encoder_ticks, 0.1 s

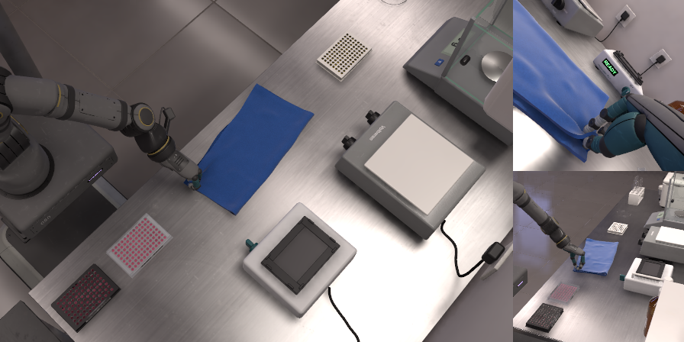R joints -3 11 46 131 96 -36 -67, 386 246 923, 12 1 -99, 99 8 12, 0, tips 14 30 105, 23 43 106, 3 40 105. Torso joints 533. Camera 862 -77 2295, -26 30 -92, 74 67 1
2011,2173,2575,3538,3135,1643,1282,0,14,30,105,23,43,106,3,40,105,533

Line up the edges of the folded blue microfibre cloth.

2011,2173,2575,3538,3134,1643,1283,13,10,18,106,23,47,107,3,44,105,533
